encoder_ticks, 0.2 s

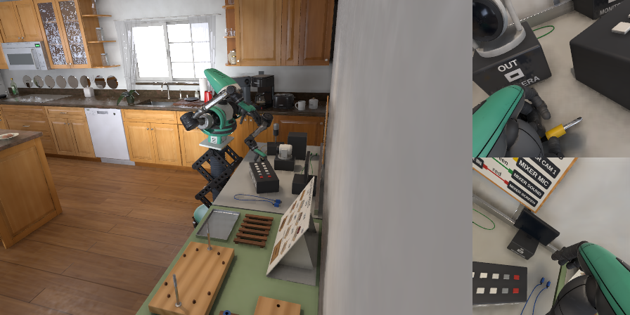R joints 33 102 11 103 102 -87 15, 407 -436 420, 0 0 -100, 100 0 0, 96, tips 15 -12 123, 21 106 124, 4 106 125, -13 107 122, -28 104 102. L joints 77 12 -105 110 23 -78 123, 381 -138 1, 3 -34 -94, -100 -8 0, 15, tips 17 -26 106, 17 -68 108, 6 -43 74, -10 -40 66, -21 -39 59. Torso joints 253. Base. Camera 950 -2034 899, -34 86 -38, 93 36 -3
2426,3213,2171,3215,3208,1053,2215,96,15,-12,123,21,106,124,4,106,125,-13,107,122,-28,104,102,2928,2182,858,3300,2315,1161,3445,15,17,-26,106,17,-68,108,6,-43,74,-10,-40,66,-21,-39,59,253,0,0,2048

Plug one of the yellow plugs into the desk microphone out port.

2427,3213,2171,3215,3207,1053,2215,96,15,-12,123,21,106,124,4,106,125,-13,107,122,-28,104,102,2927,2183,859,3294,2315,1167,3442,15,17,-26,107,18,-68,108,6,-44,74,-10,-40,66,-21,-39,60,253,0,0,2048
